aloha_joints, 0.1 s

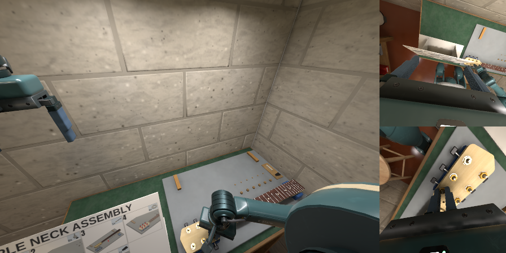R joints 8 47 -49 132 -144 95 103, 251 -184 66, 1 2 -100, 66 75 2, 12. L joints 123 42 -92 99 118 -106 60, 414 184 488, 0 0 -100, 0 -100 0, 110. Torso joints 482. Base. Head -22 32. Camera 113 -34 649, 79 -32 -53, -37 -93 0
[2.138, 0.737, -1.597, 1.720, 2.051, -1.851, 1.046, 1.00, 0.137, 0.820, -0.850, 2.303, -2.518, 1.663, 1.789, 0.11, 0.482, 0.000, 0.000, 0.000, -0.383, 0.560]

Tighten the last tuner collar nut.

[2.138, 0.739, -1.597, 1.721, 2.050, -1.850, 1.045, 1.00, 0.076, 0.777, -0.773, 2.307, -2.544, 1.698, 2.045, 0.24, 0.482, 0.000, 0.000, 0.000, -0.383, 0.560]
